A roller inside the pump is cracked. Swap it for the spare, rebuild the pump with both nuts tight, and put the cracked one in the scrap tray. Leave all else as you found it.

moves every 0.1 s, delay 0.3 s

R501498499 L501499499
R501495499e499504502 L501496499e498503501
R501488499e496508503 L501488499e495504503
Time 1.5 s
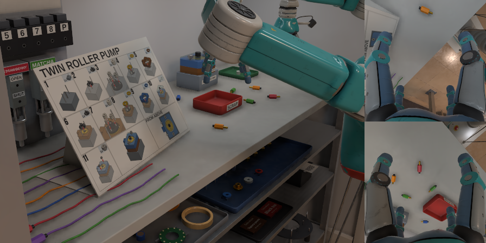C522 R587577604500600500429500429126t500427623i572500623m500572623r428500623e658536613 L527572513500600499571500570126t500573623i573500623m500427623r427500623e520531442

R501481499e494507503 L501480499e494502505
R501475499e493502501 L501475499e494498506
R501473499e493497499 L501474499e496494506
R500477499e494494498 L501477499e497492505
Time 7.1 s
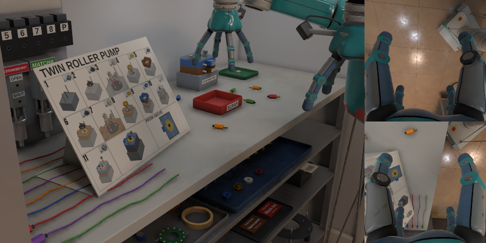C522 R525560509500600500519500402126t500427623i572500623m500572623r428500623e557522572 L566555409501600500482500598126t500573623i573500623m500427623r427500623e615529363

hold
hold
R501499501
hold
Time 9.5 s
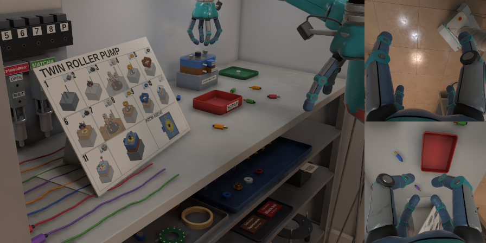C522 R517564593500600499519499402050t500465622i529500621m500529621r471500621e583521619 L567555409501600500482500598126t500573623i573500623m500427623r427500623e615529363

R496498553
R496498553
R496499552
R496500550
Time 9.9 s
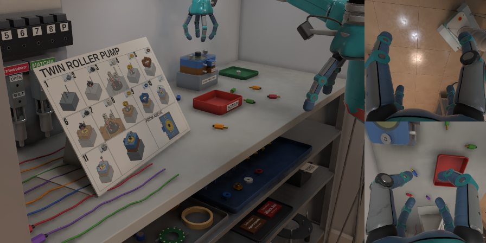C522 R515563616500600500520500402059t500463623i536500623m500536623r464500623e585522622 L567555409501600500482500598126t500573623i573500623m500427623r427500623e615529363

R496501547
R498503536
R499504524
R500502512
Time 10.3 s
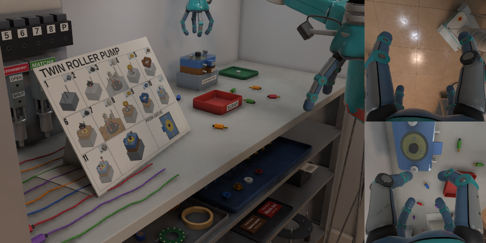C522 R513564638500600499520499402059t500463623i536500623m500536623r464500623e581525619 L567555409501600500482500598126t500573623i573500623m500427623r427500623e615529363

hold
hold
hold
hold
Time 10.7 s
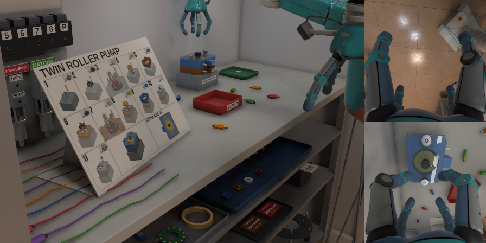C522 R512566644500600500520500402059t500463623i536500623m500536623r464500623e577527616 L567555409501600500482500598126t500573623i573500623m500427623r427500623e615529363

R501498501
R501497501
hold
hold
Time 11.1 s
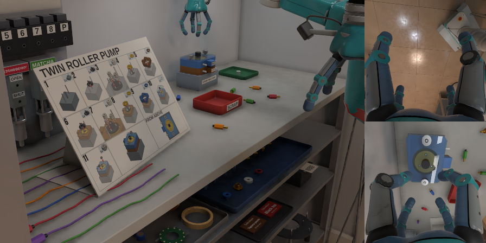C522 R512565644500600500520500402059t500463623i536500623m500536623r464500623e577527616 L567555409501600500482500598126t500573623i573500623m500427623r427500623e615529363

hold
R502502502500519500500t500508500i492500500m500492500r508500500
R504505505500538500500t500512500i489500500m500489500r511500500e503499503
R506506507500545500500i489500500m500489500r511500500
